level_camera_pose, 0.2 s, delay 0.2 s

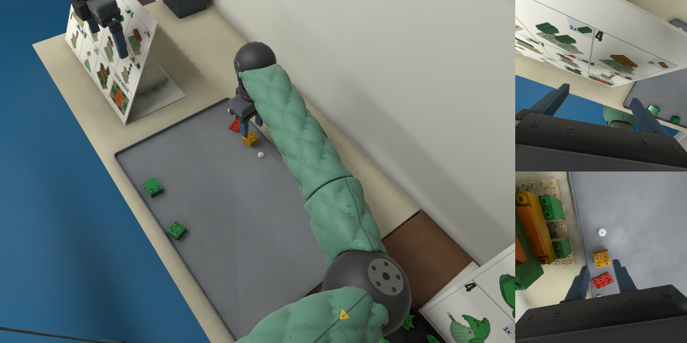R 23 748 609, 0 100 0, -71 0 -70, 42. L -323 597 735, 0 100 0, 70 0 -71, 110. Camera 1594, 4 84 53, 100 -5 0
R506687402500600500429500430042 L419649434500600500570500429110

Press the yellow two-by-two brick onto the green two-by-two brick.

R506691402500600500429500429042
